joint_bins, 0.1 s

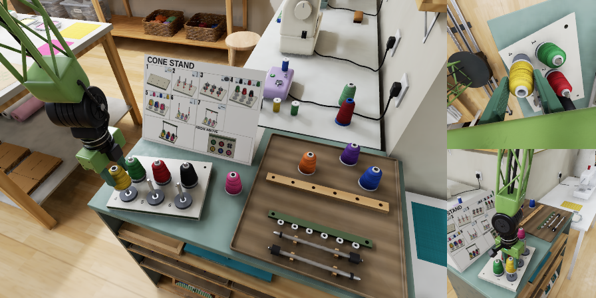R joints -20 48 122 0 10 -76, 693 225 114, 0 0 -100, 100 9 0, 45. Torso joints 855. Camera 435 -260 683, 60 34 -73, 44 -90 -6

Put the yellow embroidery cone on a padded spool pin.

128 129 128 128 127 128 90 128
